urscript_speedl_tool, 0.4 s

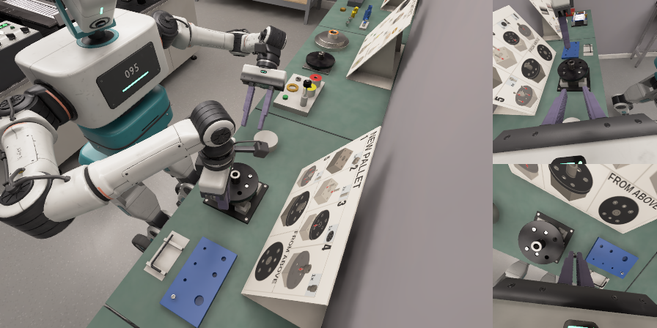R -62 565 324, -1 100 -1, -16 -1 -99, 8. L 11 548 579, -25 62 -75, -95 0 32, 40. Base. Camera 695, -1 79 61, 100 1 0

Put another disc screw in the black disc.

speedl(in_tool([0.058, -0.132, 0.034, 0.00, -0.01, -0.20]), a=5) # right
rq_move(255) # right
speedl(in_tool([0.000, 0.000, 0.000, 0.00, 0.00, 0.00]), a=5) # left
rq_move(176) # left
set_base([0.000, 0.000, 0.000])
